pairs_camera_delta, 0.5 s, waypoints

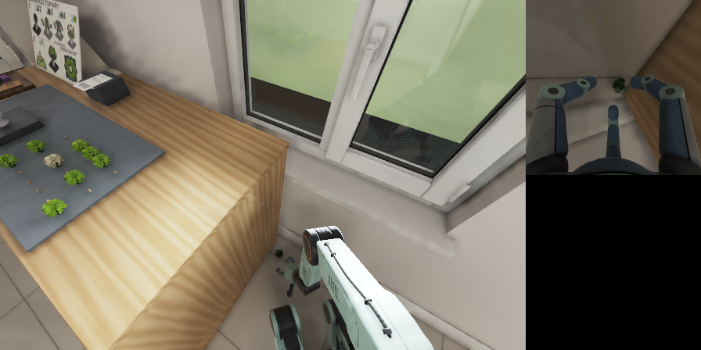R 121 487 1112, -26 17 95, -64 -77 -3, 56, tips 0 -36 147, 31 18 147, -31 18 147. Base. Head -12 50. Camera 1250, 0 -64 -77

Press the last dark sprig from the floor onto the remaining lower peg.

position x=+0 y=+0 z=+0 grip=-1 index index_x=+0 index_y=+0 index_z=+0 middle middle_x=+0 middle_y=+0 middle_z=+0 | base forward=+34 left=+0 turn_left=+0.0
